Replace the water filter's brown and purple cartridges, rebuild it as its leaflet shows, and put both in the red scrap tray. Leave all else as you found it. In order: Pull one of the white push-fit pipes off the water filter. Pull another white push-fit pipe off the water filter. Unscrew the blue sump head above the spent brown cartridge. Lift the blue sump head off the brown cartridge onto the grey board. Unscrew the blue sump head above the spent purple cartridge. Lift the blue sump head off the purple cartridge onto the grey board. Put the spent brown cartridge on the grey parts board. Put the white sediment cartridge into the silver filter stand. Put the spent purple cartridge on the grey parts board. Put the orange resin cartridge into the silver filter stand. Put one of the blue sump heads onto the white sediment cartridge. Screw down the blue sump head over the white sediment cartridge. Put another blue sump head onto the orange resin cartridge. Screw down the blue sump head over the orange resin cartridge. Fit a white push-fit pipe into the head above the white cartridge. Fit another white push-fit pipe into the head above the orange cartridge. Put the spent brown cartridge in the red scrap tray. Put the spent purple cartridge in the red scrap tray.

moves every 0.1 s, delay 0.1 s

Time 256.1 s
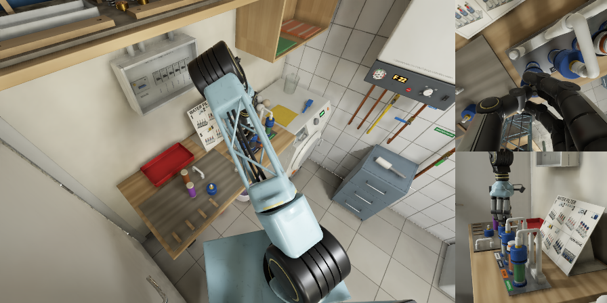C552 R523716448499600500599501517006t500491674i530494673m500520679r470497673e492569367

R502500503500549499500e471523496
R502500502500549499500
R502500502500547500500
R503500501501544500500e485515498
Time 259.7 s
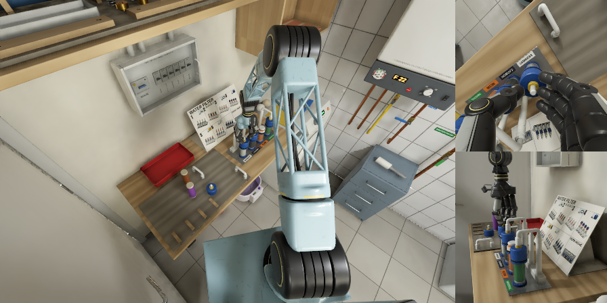C552 R526716448500600500405500469022t500476675i530521678m500522678r470521678e540559374

R500500501500449500500
R499500501500456500500
R499499500500472501500
R499500500500488500500
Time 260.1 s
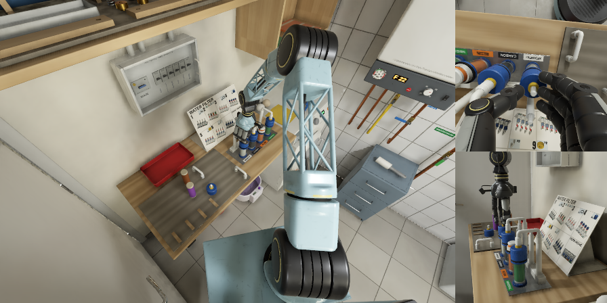C552 R526716449500600500438500422022t500476675i530521678m500522678r470521678e548560375

R500500500
hold
hold
Rt500502501i500497500m500497500r500497500
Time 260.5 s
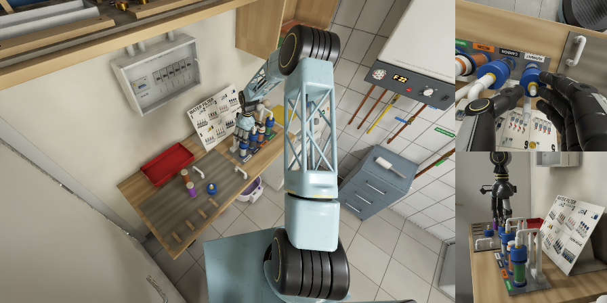C552 R526716449500600500442500419022t500476675i530521678m500522678r470521678e549561375

Rt500504501i500495500m500495500r500495500
Rt500504500i500494500m500494500r500495500
Rt500505500i500494500m500499500r500495500
Rt500506500i500494500r500495500
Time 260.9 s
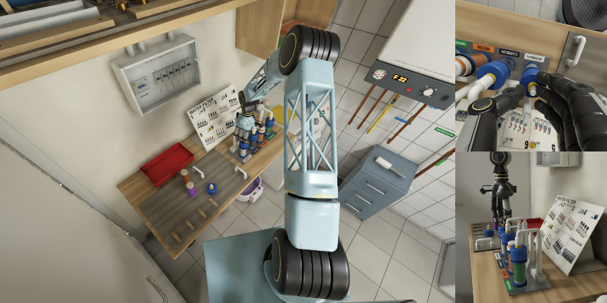C552 R526715449500600500441500419015t500480676i530516678m500519679r470516678e549560375

Ri500494500r500495500
Rt500505500i500494500r500494500
Rt500505500i500494500r500494500
Rt500505500r500495500
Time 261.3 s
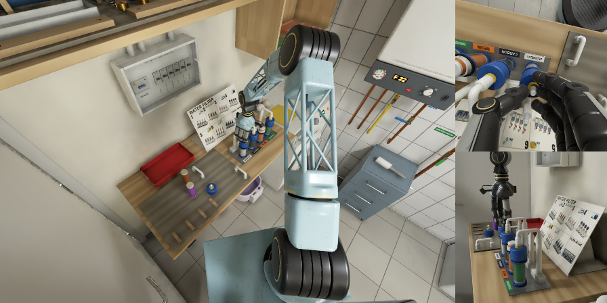C552 R526716449500600500441500419011t500485676i530509679m500519679r470511678e549561375

Rt500503500
Rt500507497i500496498m500494498r500497498
Rt500515492i500492496m500489496r500493496
Rt500523487i500489494m500485494r500489494
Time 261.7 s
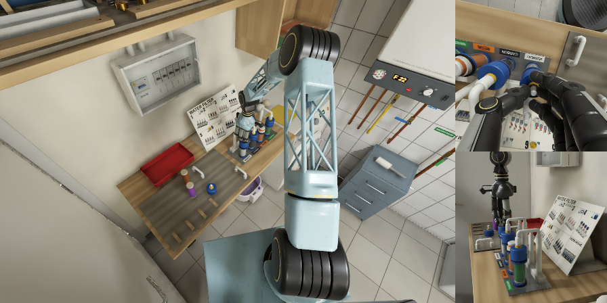C552 R526716449500600500441500419007t500488676i530503677m500519678r470505677e549561375

hold
Ri500495498m500484494
R500499500t500519490m500482494r500498500
hold
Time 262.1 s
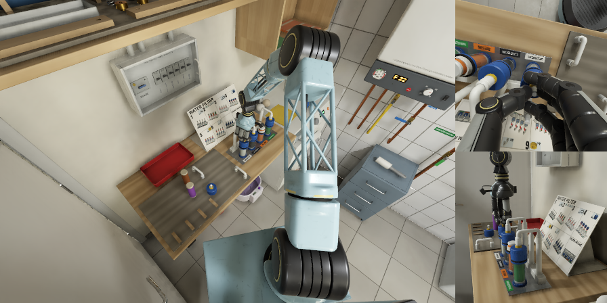C552 R526716449500600500441500419006t500491674i530495673m500520678r470496672e550561375

R500500500t500519490
R500500500500506500500i500499500r500499500
R501500499500520500500
R501500499500536500500
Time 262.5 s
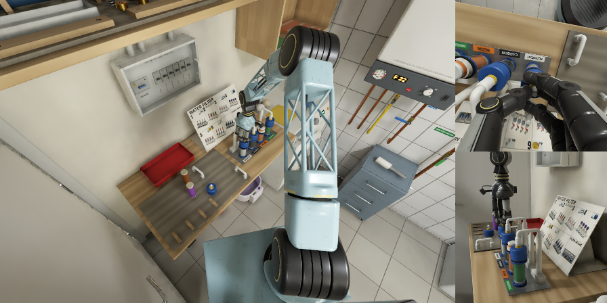C552 R526716449500600500433500426005t500492674i530494673m500520679r470495673e549561375

R500500498500549500500m500480493
R500500498501555500500
R500500498501557499500
R499500498500558499500e465496496
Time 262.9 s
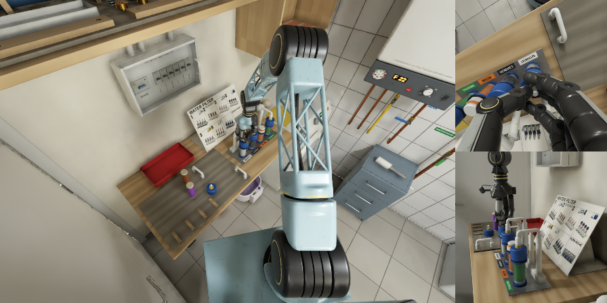C552 R527716448499600500402499480005t500492674i530494673m500521679r470495673e542559375

R499500498500558499500
R498500499500558499500
R498500499500558499500
R498500500500557499500
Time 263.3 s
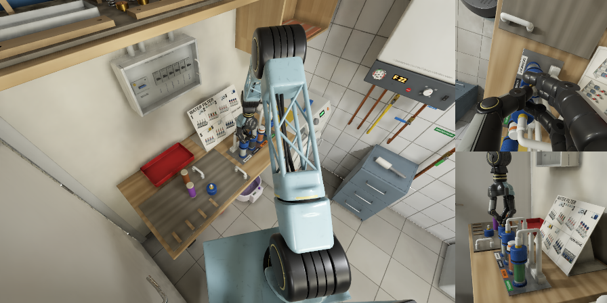C552 R526716447499600500424500565005t500492674i530494673m500520679r470495673e527559373

R498500500500556499500
R498500501500556499500e466505495
R498500502500556499500
R498500502500555499500
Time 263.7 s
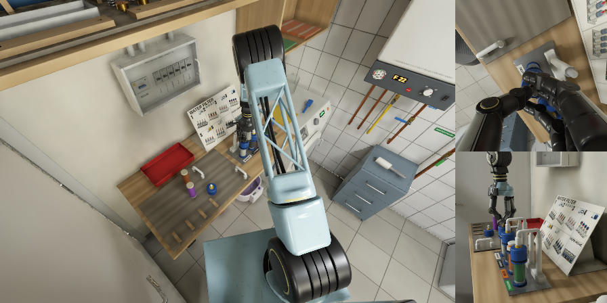C552 R525716447499600500493500600005t500492674i530494673m500520679r470495673e514560371

R499500502501554499500
R499500503501553499500
R500500503500553500500
R500500503500553500500e471514497
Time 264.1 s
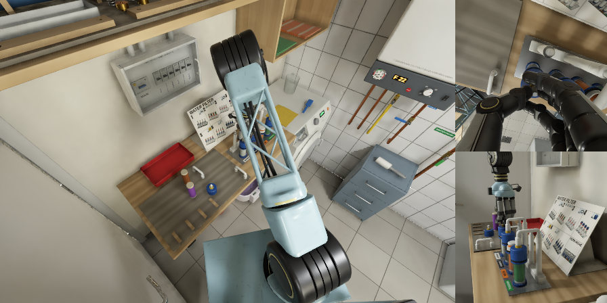C552 R524716447500600500555500583005t500492674i530494673m500520679r470495673e506563370

R501500503500552500500t500518491m500479492
R501500503500551499500
R502500503500550499500
R502500502500550500500
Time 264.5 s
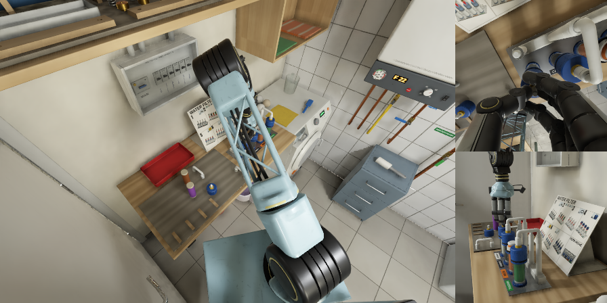C552 R523717448500600500598500517006t500491675i530494673m500520679r470495673e492569368

R502500502500550500500e478516497
R503500502500550500500e473521496
R503500501500549499500
R503500501500546499500
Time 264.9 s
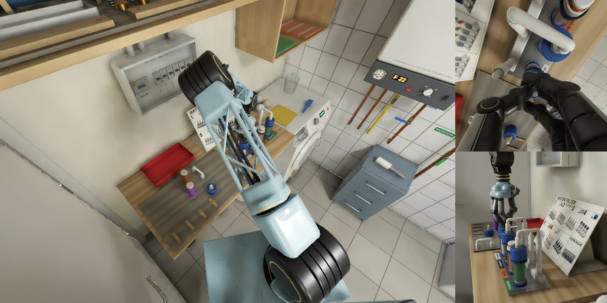C552 R523717449500600500591500458005t500492675i530494673m500520679r470495673e485575367

R503500500500542500500
R502500500500530500500e490510498
R502500499500514500500
hold
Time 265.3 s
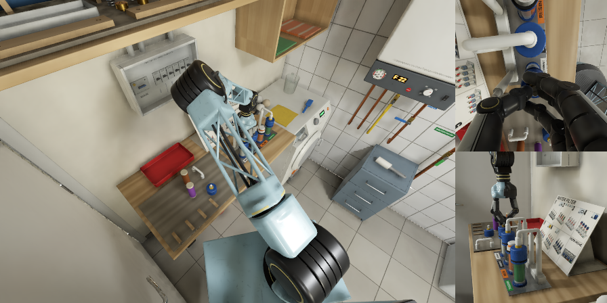C552 R524717450500600500558500419005t500492675i530494673m500521679r470495673e479581366

hold
R501499498500496500500t500516492i500499500m500482493r500499500
R501499498500490500500t500507497m500491497
R501499497500478500500t500499500i500501500m500499500r500501500
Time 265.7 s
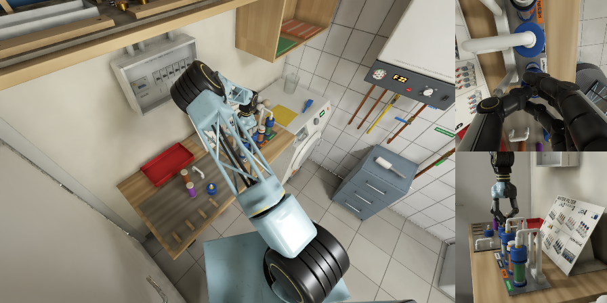C552 R524716450500600500563500422006t500491675i530493673m500521679r470494673e479580366

R501500497500466500500m500501500
R501501496499456500500i500502500r500502500e531475506
R500500496499450500500t500501499i500502500m500501500r500502500e542469508
R501499497500448501500t500500499i500503500m500502500r500503500
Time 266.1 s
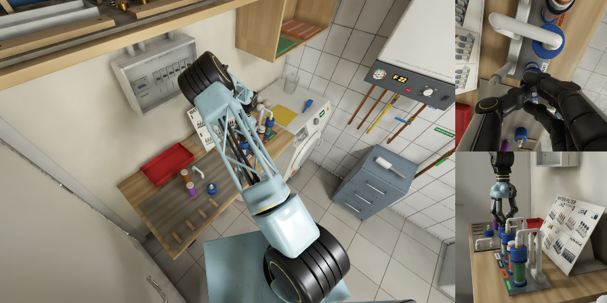C552 R524717449500600500594500466010t500488676i530495673m500522679r470496673e490572368

R501499497500448501500t500496499i500508502m500505500r500508502
R500500497500448500500t500491499i500518503m500508499r500518503
R501499498500447500500t500487500i500519504m500508500r500519504
R503500498499447500500t500491500i500517503m500504499r500516503
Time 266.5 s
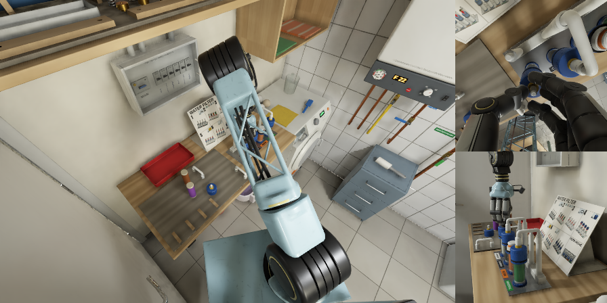C552 R524717448500600500596500529022t500482675i530507675m500527678r470508675e499566369

R503499499499447500500t500496501i500511502m500501500
R501500499499447500500m500498500r500505502
R501500499500446501500i500503501m500497500r500503501
R502500499500445501500m500497500
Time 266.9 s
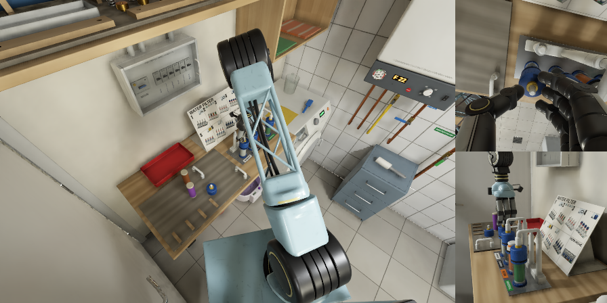C552 R525717447500600500541500591029t500476676i530521678m500529678r470521678e513561371

R503500500500445501500m500497500e528495503
R502500500499445500500m500497500
R501500501500444500500m500497500
R501499501500443500500m500497500
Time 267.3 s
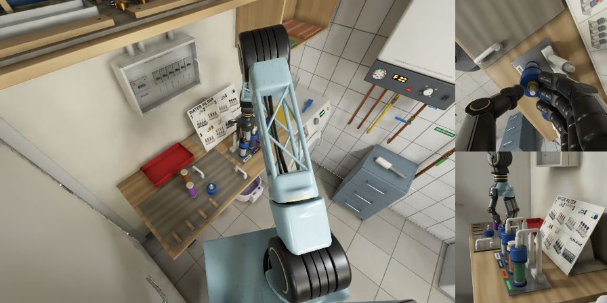C552 R525716447500600500475500597026t500476676i530521678m500526678r470522678e521559372

R502499501500442501500m500497500
R501500501499442501500m500497500
R501500501499442500500
R500500501500442500500m500499500
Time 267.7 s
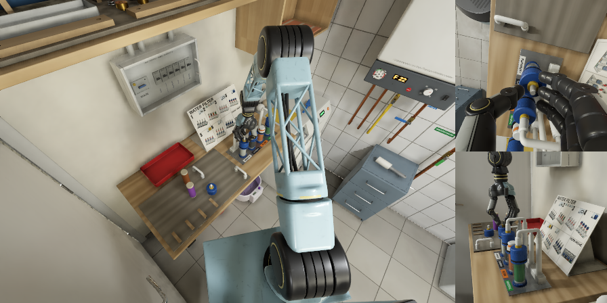C552 R526716448500600500408500538022t500476676i530521678m500522678r470522678e536559374

R500500502500443500500
R500500501500445501500
R500500501500449501500
R500500501500455500500
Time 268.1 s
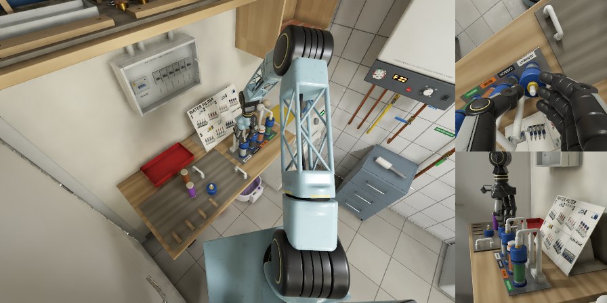C552 R526716448500600500407500462022t500476676i530521678m500522678r470522678e549560375

R499500500500470500500
R499500500500487500500
hold
R501500500500500500500
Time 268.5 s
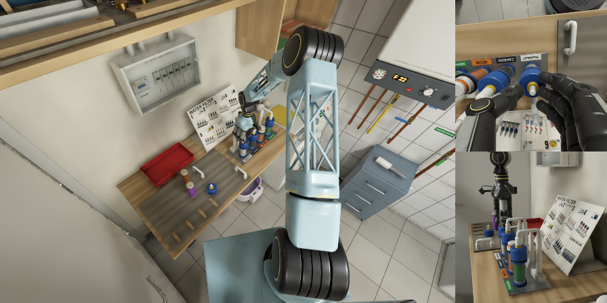C552 R526716449500600500421500439022t500476676i530521678m500522678r470522678e552561375

hold
hold
Rt500503500i500498500m500498500r500497500
Rt500505500i500495500m500495500r500495500
Rt500505500i500495500m500495500r500495500
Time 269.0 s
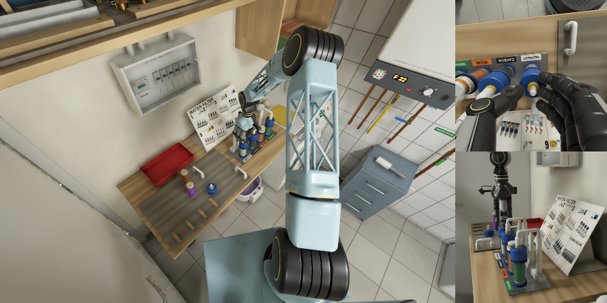C552 R526716449500600500421500439018t500478676i530520678m500520678r470519678e552562376

Rt500505500i500495500m500495500r500495500
Rt500505500i500495500m500500499r500495500
Rt500505500i500495500m500501500r500495500
Rt500505500i500495500r500495500
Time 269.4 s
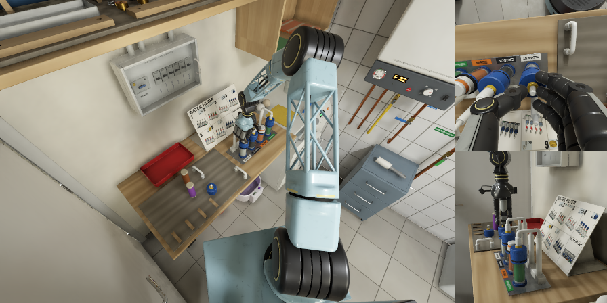C552 R526716449500600500421500439012t500483676i530514678m500519678r470514678e552562376

Rt500505500i500495500r500495500
Rt500505500i500495500r500495500
Rt500502499i500499499m500497499r500499499
Rt500510495i500496497m500492497r500496497
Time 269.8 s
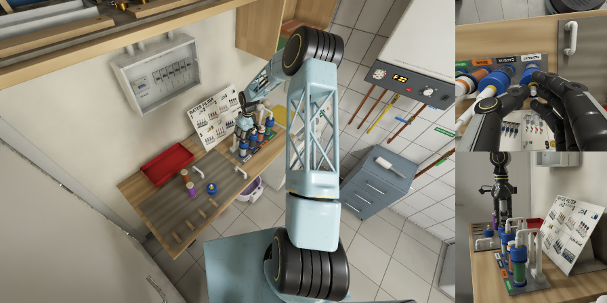C552 R526716449500600500421500439009t500487676i530508678m500520679r470508678e552562375

Rt500518490i500492495m500487495r500492495
Rt500522488i500490496m500486495r500490496
R501499500m500486495r500493497
R502499500m500484495r500496499
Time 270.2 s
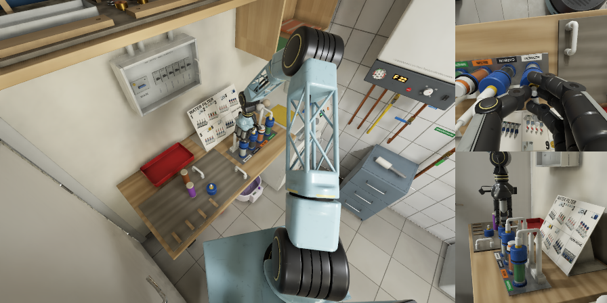C552 R526716449500600500421500439006t500490674i530500674m500519678r470500674e552562375

Rt500519490m500483494
R501499499500505500500i500499500m500481494r500498500
R501499499500520500500e487495499
R501499498500536500500i500499500
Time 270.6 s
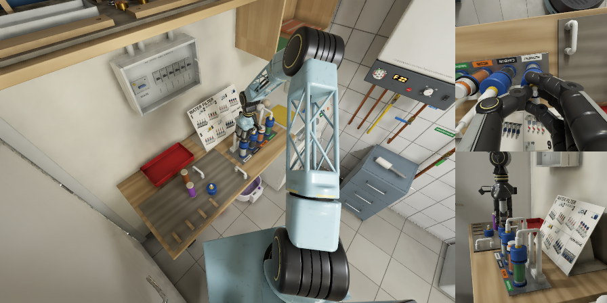C552 R527717449499600500415499448006t500492674i530498673m500521679r470497673e551562376

R500499497500548499500
R500499497500554499500
R499499497500557499500m500479493
R499499498501558499500
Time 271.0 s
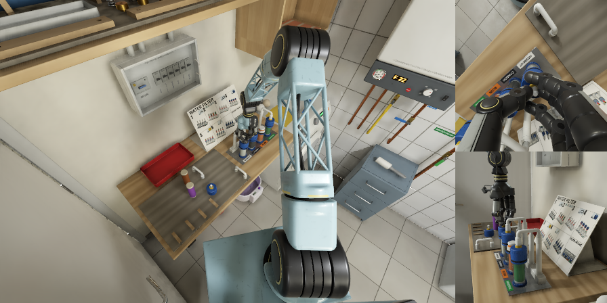C552 R527717448499600499401499517006t500492674i530497673m500521679r470497673e541560375

R499499498501558499500
R498499499500557499500
R498499500500557500500
R498499500500557500500
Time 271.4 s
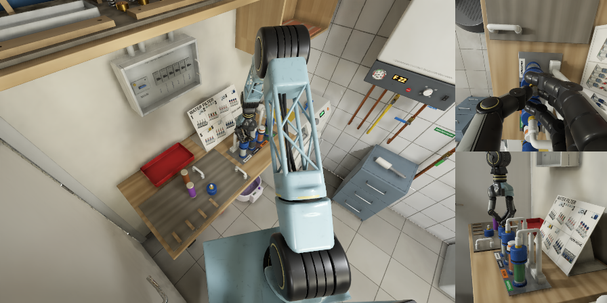C552 R526717447499600500436500577006t500492674i530497673m500521679r470497673e532559373

R498499501500557499500
R498500501500556499500e464506496
R499499502500555499500
R499499502500554499500
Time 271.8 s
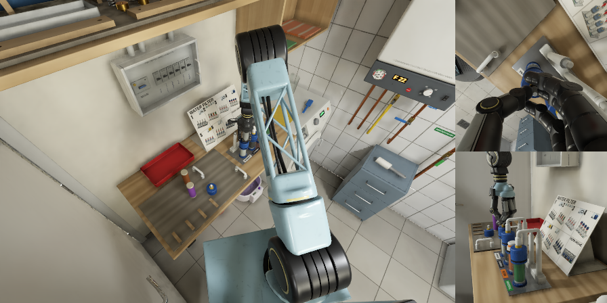C552 R525717446499600500510500599006t500492674i530497673m500521679r470497673e519559372

R500500503500554500500
R500500503500553500500
R501499503500553500500
R501500503500553499500
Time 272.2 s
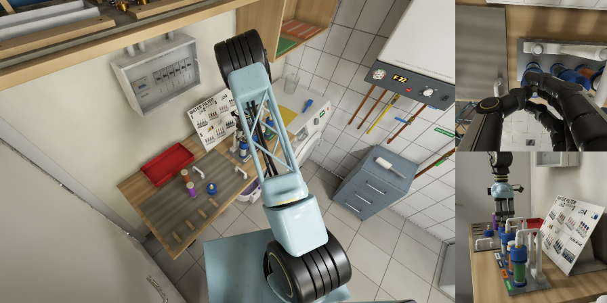C552 R523717447499600500581501558006t500491674i530497673m500520679r470497673e505563370

R502500503500552499500
R502499502500551499500
R503500502500551500500
R503500502500551500500e476516497
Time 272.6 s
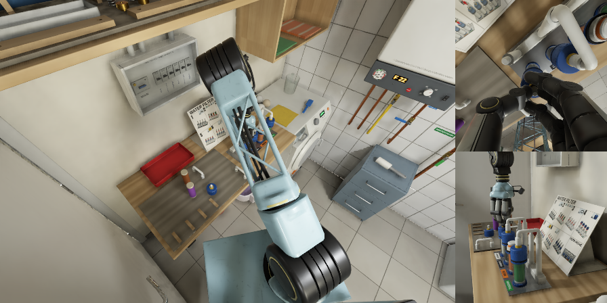C552 R523717448500600500600500498006t500491674i530497673m500520679r470497673e497567369

R503499502500550500500t500518491i500499500m500479492r500499500
R503500501500549500500
R503500501500547500500
R503500500500542500500
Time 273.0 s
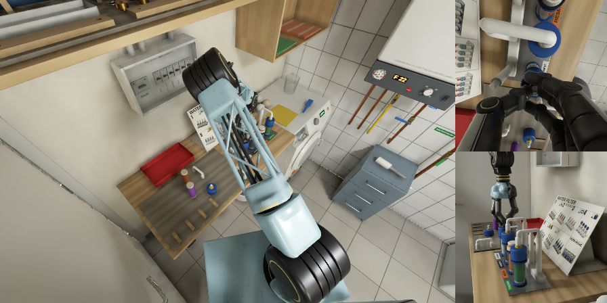C552 R523717449499600500576501435005t500492674i530496673m500520679r470496673e488573367

R503500500500526500500
Rt500518491m500478491
R503500499500502500500
hold
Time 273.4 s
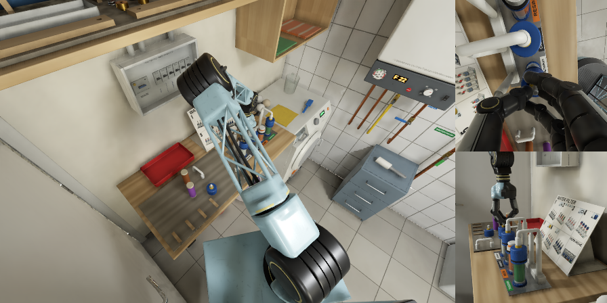C552 R523717450499600500552501414005t500492675i530496673m500521679r470496673e484576367

hold
Rt500509496m500488496
Rt500499500m500499500
Ri500501500m500501500r500501500
hold
Rt500500499i500502500r500502500
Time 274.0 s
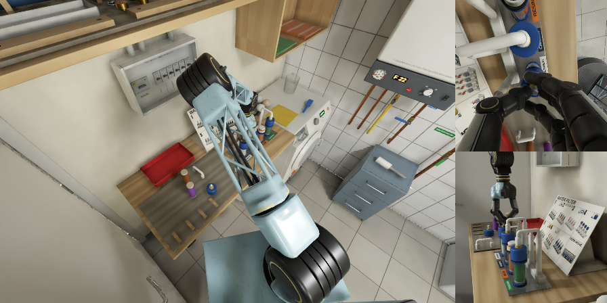C552 R524717449500600501551501414009t500489675i530496673m500522679r470496673e484576367

Rt500500499i500502500m500501499r500502500
Rt500496500i500506501m500505500r500506501
R501500500t500490500i500516503m500507499r500517503
Rt500484500i500519504m500509500r500519504
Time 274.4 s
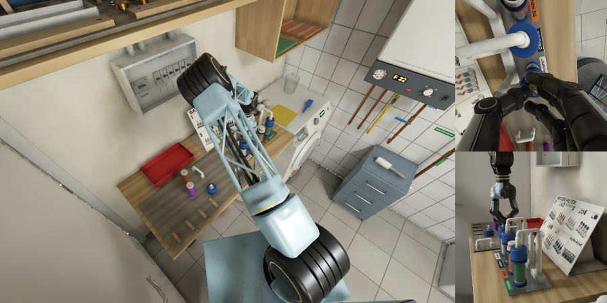C552 R524717449500600500551501414015t500487675i530501673m500525679r470500673e484576367

Rt500485500i500520503m500509499r500520503
Rt500487500i500518502m500510499r500518502
Rt500489501i500516502m500510500r500516502
Rt500489501i500514501m500511500r500515501
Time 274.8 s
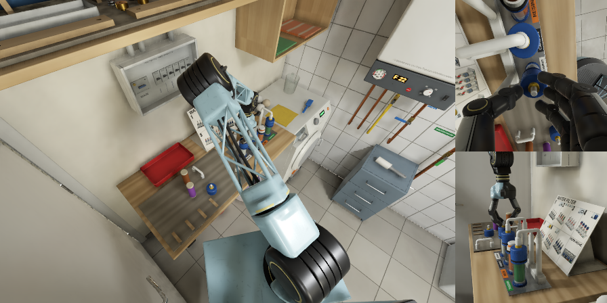C552 R524717449500600500552501414042t500470675i530525677m500536678r470525677e484576367

Rt500489500i500513500m500511500r500513500
Rt500488500i500512500m500511500r500512500
Rm500507500
Rt500495500m500503500
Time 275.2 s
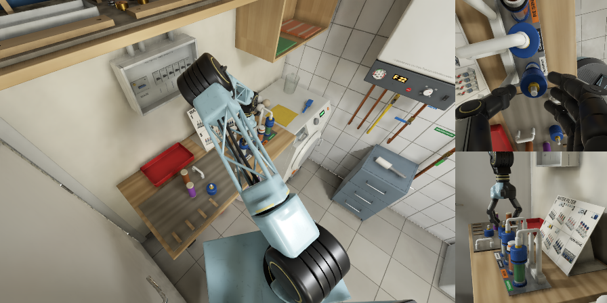C552 R524717449500600500552501414065t500459676i530539678m500547678r470539678e484576367

Ri500502500m500499500
R501502498m500498500
R503507496m500497500
R503514495m500497500
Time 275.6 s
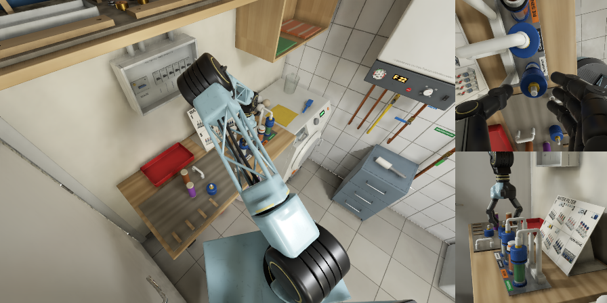C552 R524717449500600500552501414071t500455676i530543678m500550678r470543678e484576367

R502520497m500497500e498514506
R500518499m500497500e497514505
R500510500m500497500e498508503
R500502500m500497500e500501501
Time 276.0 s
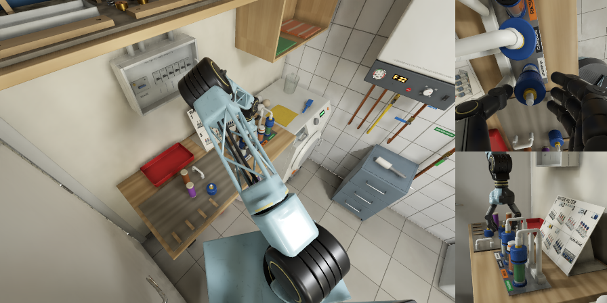C552 R525724448500600500552500414068t500455676i530543678m500546678r470543678e484580369

hold
hold
Rt500502500i500498500m500498500r500498500
Rt500505500i500495500m500495500r500495500
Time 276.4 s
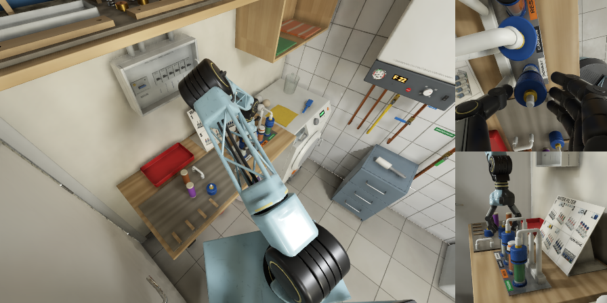C552 R525725448500600500552501414066t500455676i530543678m500544678r470543678e484581369

Rt500509500i500491500m500492500r500491500
Rt500511500i500489500m500490500r500489500
Rt500499500i500494500m500489500r500495500
Rt500498500i500495500m500500499r500495500
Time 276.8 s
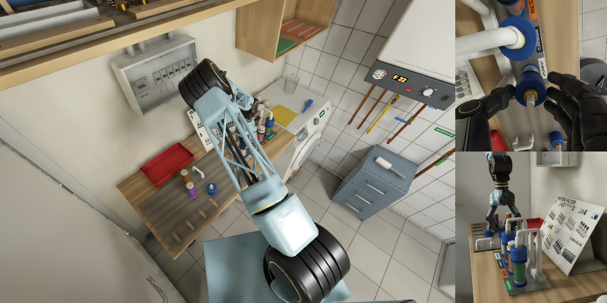C552 R525725448500600500552501414054t500460676i530535678m500538678r470535678e484581369

Rt500505499i500499500m500498499r500498500
R500500501t500516497i500495499m500495499r500495499
R500500501499501500500t500523494i500492497m500489498r500492497
R500500500499504500500t500523493i500491497m500487497r500491497
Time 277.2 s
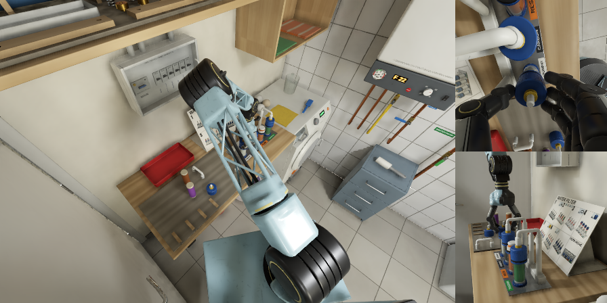C552 R525725448500600500551501414053t500462676i530529678m500538678r470529678e484581369

R501500499500508500500t500522494i500493498m500484497r500493498
R501499499501511500500m500482496r500494499
R501499498500513500500
R501499499500514500500
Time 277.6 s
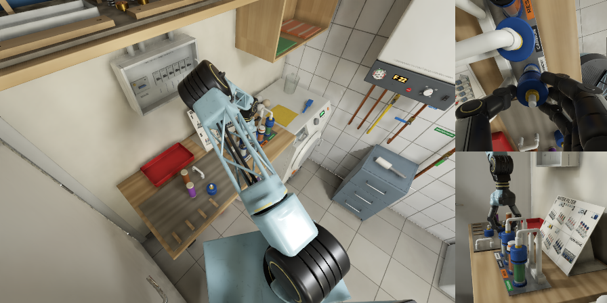C552 R524725449500600500542500409052t500464675i530524676m500539678r470525676e482582369

R501499499500515500500r500495499
R501499498501514500500
R501499498500512500500
R501499498500508500500
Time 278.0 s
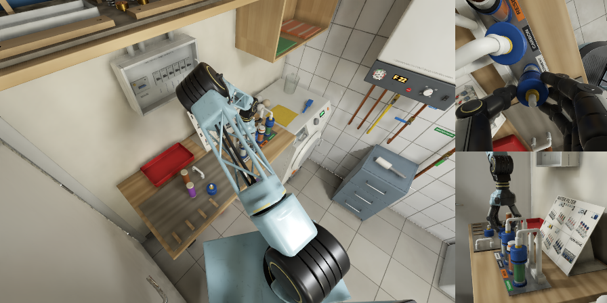C552 R524725448500600500526500404051t500464675i530524676m500538678r470525676e481583368

hold
hold
Rt500511498i500499500m500491499r500498500
Rt500501500i500500501m500500501r500501500
Rt500499500i500501500m500501500
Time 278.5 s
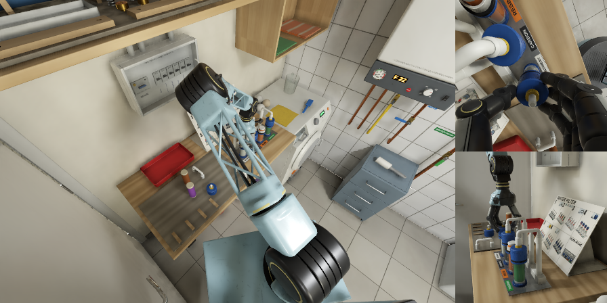C552 R524725448500600500524500403052t500463676i530524676m500539679r470525677e481583368

Rr500501500
Rt500500499i500502500m500501500r500501500
Ri500502500m500501500r500502500
R501500500t500497500i500507500m500505500r500506500
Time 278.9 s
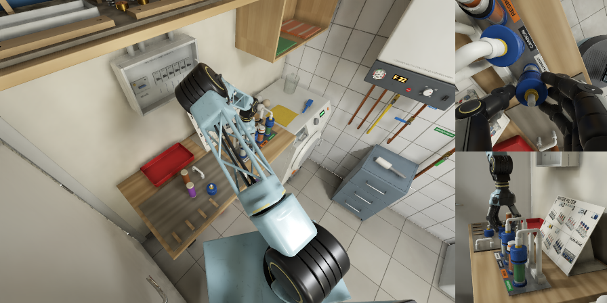C552 R524725448500600500522500402057t500460676i530525676m500540679r470526677e481583368

Rt500492500i500515501m500508499r500514501
Rt500488500i500518501m500509499r500517501
Rt500492500i500513502m500505500
Rt500498500i500507501m500501500
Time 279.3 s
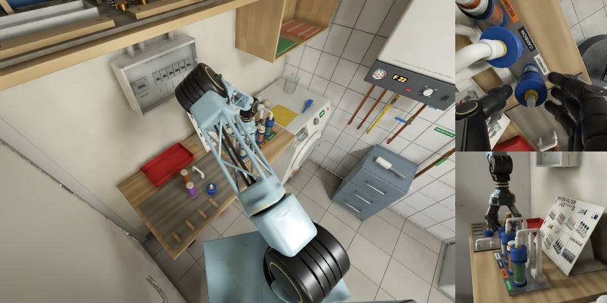C552 R525725448500600500521500402075t500451676i530542677m500549678r470542678e481584369

Rm500499500r500503500
R500494500i500502500m500498500
R500484500m500497500
R500471500t500501500
